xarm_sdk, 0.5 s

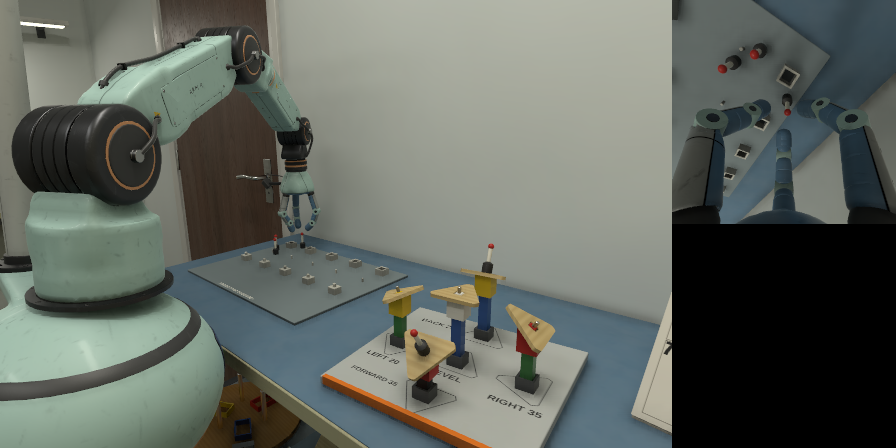R 560 335 72, -1 0 -100, 100 0 -1, 32, tips 0 -24 147, 21 12 147, -21 12 146. Base. Camera -153 -591 348, 66 72 -23, 73 -68 -4
arm.set_servo_cartesian([560.2, 334.9, 71.8, -179.6, -0.1, 89.9])
arm.set_gripper_position(191)
arm.move_thumb(0.0, -24.3, 146.7)
arm.move_index(20.5, 11.8, 146.5)
arm.move_middle(-20.8, 11.8, 146.4)
base.move(0.0, 0.0, 0.0)

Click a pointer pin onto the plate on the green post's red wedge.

arm.set_servo_cartesian([563.0, 333.8, 64.8, -179.8, -0.3, 89.9])
arm.move_thumb(0.0, -24.5, 146.7)
arm.move_index(20.5, 11.9, 146.5)
arm.move_middle(-20.9, 12.0, 146.3)
